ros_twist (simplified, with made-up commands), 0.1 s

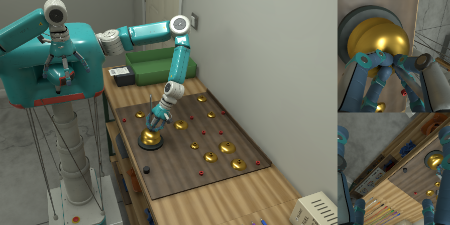R 351 51 455, 0 0 -100, 0 100 0, 126, tips 0 -73 123, 72 0 123, 0 72 123, -72 0 123. L 319 375 96, 1 -49 -87, 72 -61 35, 7, tips 0 8 122, 10 0 121, 0 -12 122, -12 0 122. Base. Camera 1363 46 998, -75 29 -60, 34 94 3

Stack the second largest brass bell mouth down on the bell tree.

right_twist: {linear: {x: 0.000, y: 0.000, z: 0.000}, angular: {x: 0.00, y: 0.00, z: 0.00}}
right_gripper: {position: 0.126}
right_thumb: {thumb_x: 0.000, thumb_y: 0.000, thumb_z: 0.000}
right_index: {index_x: 0.000, index_y: 0.000, index_z: 0.000}
right_middle: {middle_x: 0.000, middle_y: 0.000, middle_z: 0.000}
right_ring: {ring_x: 0.000, ring_y: 0.000, ring_z: 0.000}
left_twist: {linear: {x: 0.000, y: 0.000, z: 0.000}, angular: {x: 0.00, y: 0.00, z: 0.00}}
left_gripper: {position: 0.000}
left_thumb: {thumb_x: 0.000, thumb_y: 0.000, thumb_z: 0.000}
left_index: {index_x: 0.018, index_y: 0.000, index_z: 0.012}
left_middle: {middle_x: -0.010, middle_y: -0.006, middle_z: 0.000}
left_ring: {ring_x: -0.002, ring_y: -0.010, ring_z: 0.001}
cmd_vel: {linear: {x: 0.000, y: 0.000}, angular: {z: 0.00}}
